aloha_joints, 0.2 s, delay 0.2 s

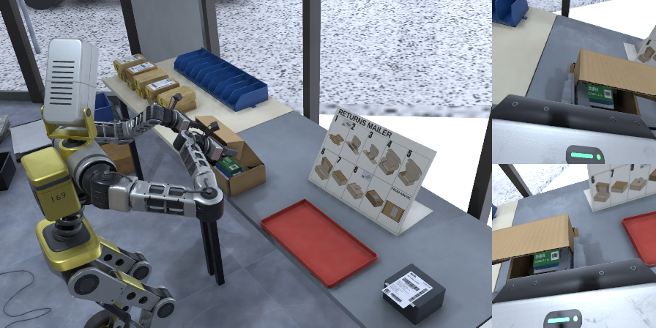R joints 78 43 -76 124 29 -87 76, 523 -138 989, 84 -1 -54, -1 -100 1, 2. L joints 53 24 -49 121 13 -99 54, 523 99 989, 84 -1 -54, -1 -100 0, 2. Torso joints 345. Base. Camera -191 -1436 1948, 42 71 -57, 83 -55 -7
[0.927, 0.426, -0.855, 2.117, 0.225, -1.729, 0.947, 0.02, 1.363, 0.756, -1.333, 2.167, 0.514, -1.514, 1.334, 0.02, 0.345, 0.000, 0.000, 0.000]

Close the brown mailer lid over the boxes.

[0.822, 0.476, -0.923, 2.242, 0.089, -1.716, 1.014, 0.00, 1.278, 0.794, -1.383, 2.293, 0.359, -1.541, 1.420, 0.00, 0.345, 0.000, 0.000, 0.000]
